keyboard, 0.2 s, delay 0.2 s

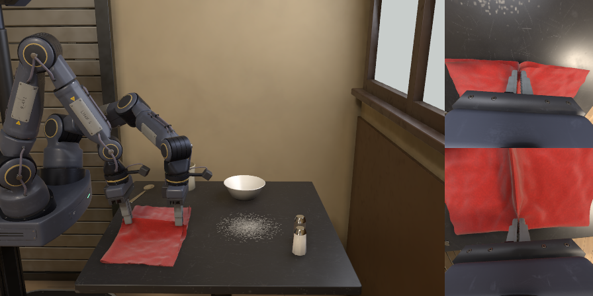R -284 581 1193, 18 98 -1, -7 0 -100, 3. L -132 582 1183, 0 100 0, -7 0 -100, 7. Camera 1365, 0 29 96, 100 1 0

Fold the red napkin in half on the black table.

R> f9 z3 L> f8 z14
